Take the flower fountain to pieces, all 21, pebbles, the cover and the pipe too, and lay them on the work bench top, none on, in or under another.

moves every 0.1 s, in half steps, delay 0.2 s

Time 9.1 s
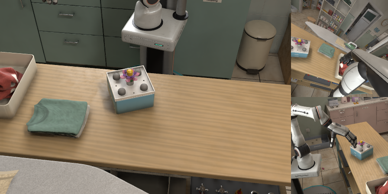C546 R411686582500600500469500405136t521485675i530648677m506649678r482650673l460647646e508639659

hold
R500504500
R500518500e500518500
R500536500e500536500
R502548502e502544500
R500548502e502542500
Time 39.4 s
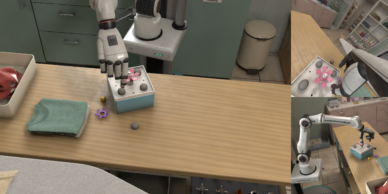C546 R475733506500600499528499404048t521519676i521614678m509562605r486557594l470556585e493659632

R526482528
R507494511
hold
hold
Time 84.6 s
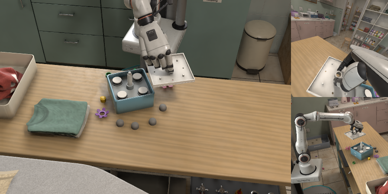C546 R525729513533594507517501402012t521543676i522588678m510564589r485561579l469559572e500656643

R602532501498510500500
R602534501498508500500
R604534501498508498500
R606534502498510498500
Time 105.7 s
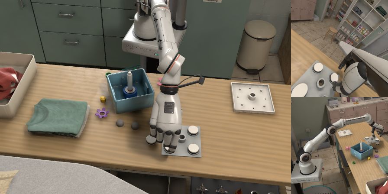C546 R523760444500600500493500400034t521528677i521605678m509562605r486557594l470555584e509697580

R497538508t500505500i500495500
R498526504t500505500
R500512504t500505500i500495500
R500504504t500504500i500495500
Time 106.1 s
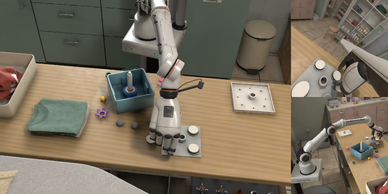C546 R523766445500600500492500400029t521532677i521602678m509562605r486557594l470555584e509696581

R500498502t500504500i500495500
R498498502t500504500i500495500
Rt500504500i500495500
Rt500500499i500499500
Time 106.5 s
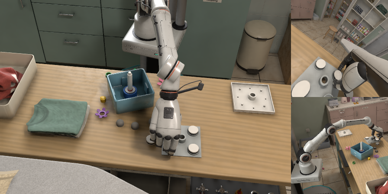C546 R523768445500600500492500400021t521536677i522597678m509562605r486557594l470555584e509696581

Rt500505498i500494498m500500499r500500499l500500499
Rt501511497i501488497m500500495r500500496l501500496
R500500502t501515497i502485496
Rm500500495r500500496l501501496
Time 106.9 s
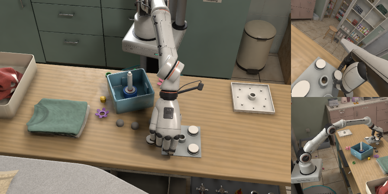C546 R523768445500600500492500400019t521538676i522595678m509562605r486557593l470555584e509696581

Rm500500495r500500496l501501496
Rr500500496
R498484504m500500496r500501496l500501497
R498460504m500500496r500501496l500501497
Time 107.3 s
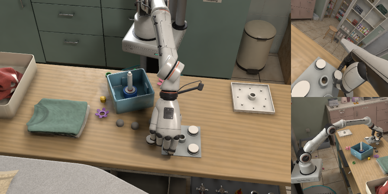C546 R523768445500600500492500400018t521538676i522594678m509562597r486557587l470556578e509697581

R494442502
R488442501m500500496r499501496l500501497
R476452500
R464466499m500501497r499502498l500501498
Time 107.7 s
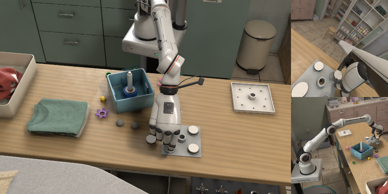C546 R523760445500600500492500400018t521538676i522594678m509562593r486557583l470557575e509696581

R444490498
R426516497m500502499r500502499l500501499
R414532496
R418534496r500502499
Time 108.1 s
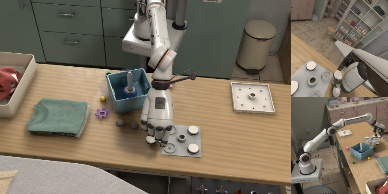C546 R513755444500600500492500400019t521538676i522594678m509563590r486559581l469559573e506696581

R432532497
R454534499
R474534500
R490530501
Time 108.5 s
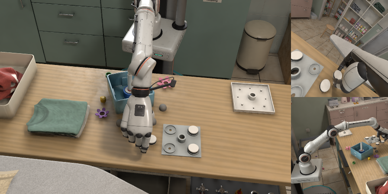C546 R497763442500600500493501400019t521538676i522594678m509564589r486561580l469559572e499698579

R496518502t501507499i501493499
Rt499500500i500499500
Rt500499500i500501500
Rt500499500i500502500
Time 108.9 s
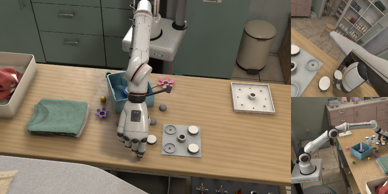C546 R495769442500600500492500400020t521538676i522594678m509564589r486561580l469559572e497699579

Rt500498500i500502500
Rt500498500i500503500
Rt500495500i500505500m500499506r500497504l501498504
Ri499506500m500499508r500496505l500498504
Rm499500508r500498509l501497508
Ri500501500m499500508r500499505l500499505
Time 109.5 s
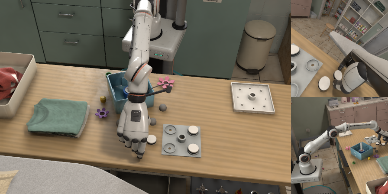C546 R495769442500600500492500400026t521534676i522598678m509564591r486560581l469559573e497699579

Rm500499507r500500504l501500505
Rm500498506r500500503l501500502
Rm500500503r500500503l501500502
Rm500500502r500500503l500500502
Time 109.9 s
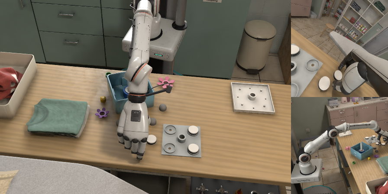C546 R495769442500600500492500400030t521531676i522603678m509562602r486557589l469556580e497699579

Rr500500503l500500502
R500486504t500497500i499502500
R500464504l501499501
R508450503i500502500
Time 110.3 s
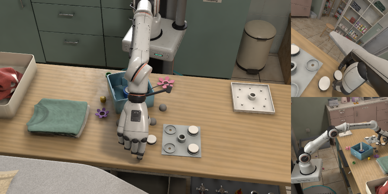C546 R495769442500600500492500400030t521531676i522602678m509562605r486557593l469556584e497699579

R518450501
R534464502
R546478503
R564492503
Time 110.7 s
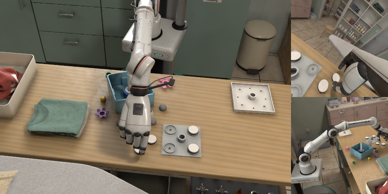C546 R498760442500600500492500400033t521529676i522605678m509562605r486557594l470555584e498699579

R586498504
R602502505
R602502505
R598502503
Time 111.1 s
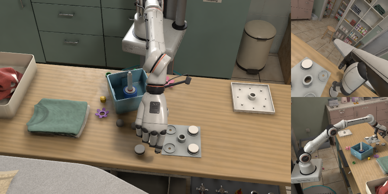C546 R514758442500600500492500400033t521529676i522605678m509562605r486557594l470555584e504699579

R602502503
R594500505
R582500504
R554500502
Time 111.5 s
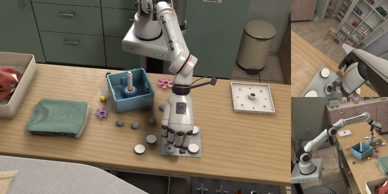C546 R536759443500600500492500400033t521529676i522605678m509562605r486557594l470555584e514702578

R524500502
hold
R496496504
hold
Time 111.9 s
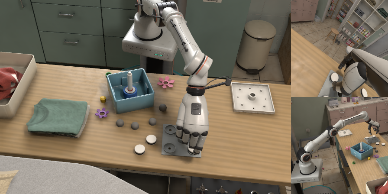C546 R546760443500600500492500400033t521529676i522605678m509562605r486557594l470555584e520708576

hold
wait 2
R500516506500502500500
R499534508t501503500i500497500
R500538506t501505500i500495500
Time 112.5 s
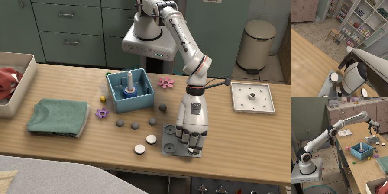C546 R546760443500600500492500400033t521529676i522605678m509562605r486557594l470555584e520708577

R500526502t500505500
R500514502t500504500i500495500
Rt500503500i500495500
Rt500503500i499495500
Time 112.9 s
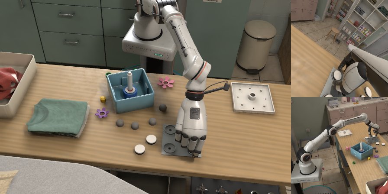C546 R546767443500600501492501400027t522533676i522601678m509562605r486557594l470555584e520706578

R498498504t500503500i499495500
Rt500503500i500499500
Rt500504500
Rt500502500i501495499
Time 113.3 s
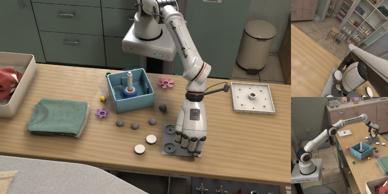C546 R546768443500600500491500400021t522536676i521596678m509562605r486557594l470555584e520705578

Rt500504499i500491498m500500497r500500498l500500498
Rt500504499m500500496r500500496l500501497
Rt500506499m500500495r500500496l501500496
Rt500508498i501492498m500500495r500500496l501501496
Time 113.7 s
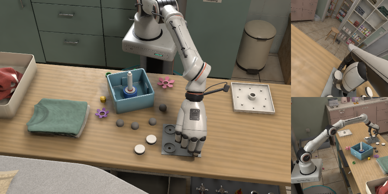C546 R546768443500600500491500400020t522537677i522594678m509562604r486557593l470555583e520705578

Rt500509498m500500495r500501496
R498484502t501510498i502490498m500500496r500501496l500501497
R498458502t501511498i501489498m500500496r500501497l500501497
R504440504t501512498m500501496r499501497l500501497
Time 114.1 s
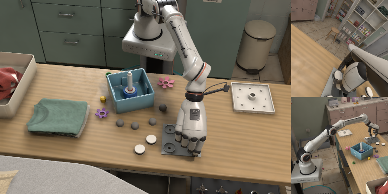C546 R546768443500600501491501400019t521537676i521593678m509562597r486558587l470557579e520705578

R513440509t501513497i501487497r499501497l500501497
R525456514t501514497i502486497m500501497r499501497
R535474517i502485496m500501497r500501497l500501498
R549500522
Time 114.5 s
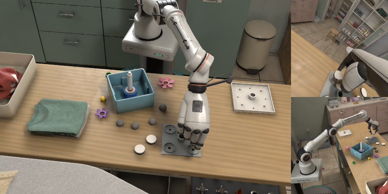C546 R548757444500600500491500400019t521538676i521593678m510563593r486559583l469558575e520707577

R560532528t501515497m500500498r500502498l500501498
R560550528
R545548521
R525540514
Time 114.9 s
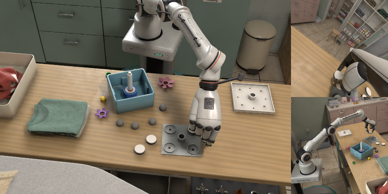C546 R559760449500600501491501400019t521538677i521593678m510564590r486560581l469559573e525704580

R510530507
R502518504t501508498i501493498
Rt500500499i500499500
R500498502t500499500i500501500
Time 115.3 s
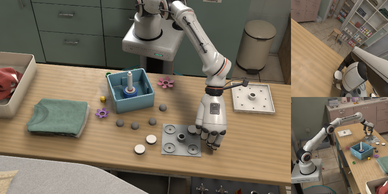C546 R564768450500600501491501400019t521538677i521593678m510563590r486561580l469559572e527702582

Rt500498500i500501500
Rt500498500i500502500
Rt500498500i500503500
Rt500494500i500509500m500501504r500499502l501497503
Rt500496500i500510500m499499508r500495505l500498504
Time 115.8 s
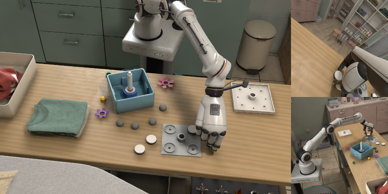C546 R564769450500600500491500400023t521535677i521595678m510563590r486561580l469559572e527702582

Ri500508500m499499508r500497509l501497508
Ri500504500m499500508r500499506l501500506
Rm500499508r500499505l501500503
Rm500500503r500500503l500500502
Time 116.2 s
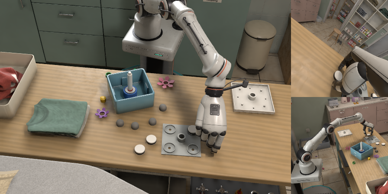C546 R564769450500600500491500400031t521531676i521604678m509563597r486557585l469557577e527702582

Ri500499499m500500503r500500503l500500502
Ri500497500m500500502r500500503l500500502
Ri500497500r500500503l501500502
R498486504t500498500i500500501
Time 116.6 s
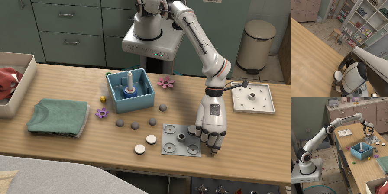C546 R564769450500600500491500400032t521530676i521606678m509562603r486557591l469556582e527702582

R498468504m500500501l501499502
R496454506
R489454511
R481462519
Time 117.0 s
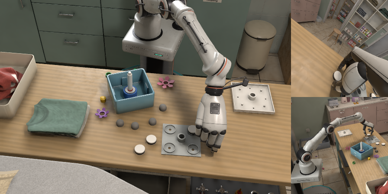C546 R564766450500600500491500400033t521529676i521605679m509562605r486557594l470556584e527702582

R474474526i500499499
R461486537
R448498550
R442504554
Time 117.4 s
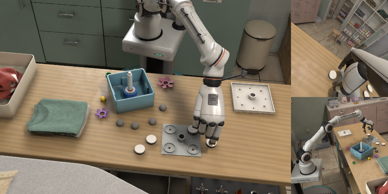C546 R561759454500600500491500400034t521529676i521605678m509562605r486557594l470555585e525695586

R448504550
R465504536
R485500517
hold
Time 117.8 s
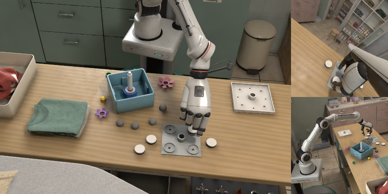C546 R550759464500600500491500400033t521529676i522604678m509562605r486557594l470555585e518680596

hold
hold
hold
hold
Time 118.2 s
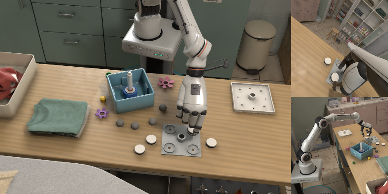C546 R548760466500600500491500400033t521529676i522604678m509562605r486557594l470555585e518678598

hold
R496516504
R496534506t501503500i500499500
R496540506t501505500i500496500
R498526504t500505500
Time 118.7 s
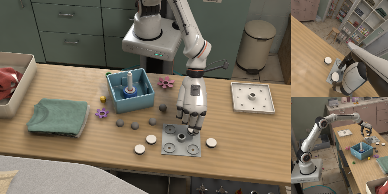C546 R547762466500600501491501400033t521529676i522604678m509562605r486557594l470555585e518679598

R498514504t500504500
R498504502t500504500i500496500
hold
R500498502t500504500i500496500
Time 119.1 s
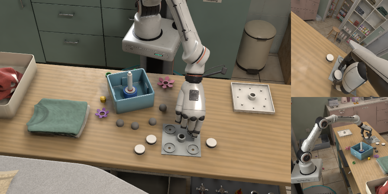C546 R547768466500600501491500400026t522534676i522601678m509562605r486557594l470555585e518679597

R500498502i499496500
Rt499504500
Rt500499500i500501500
Rt500504499i500496499m500500499r500501499l500500499
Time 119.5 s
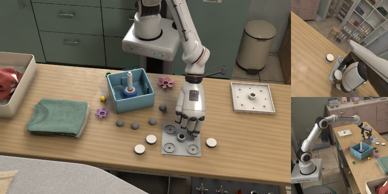C546 R547768466500600500491500400021t522538677i522597678m509562605r486557594l470555585e518679597

Rt501509498i501491498m500500496r500500496l500500496
Rt501508498m500499495l501500496
R500494504t500509498i501491498m500500495r500500496l501501496
R500470504t500509498i501491498m500500495r500500496l501501496
